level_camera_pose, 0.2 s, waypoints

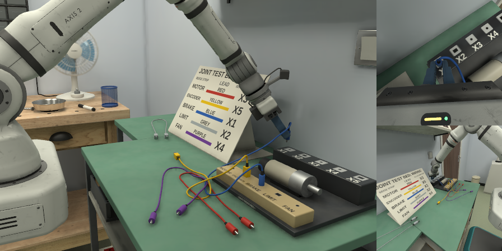R 276 257 899, 59 81 -2, -5 1 -100, 12. Base. Camera 372, 0 26 97, 100 -1 0
R569564475559581498495501400012 B500500500

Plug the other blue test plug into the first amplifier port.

R571567476560580498496500400000
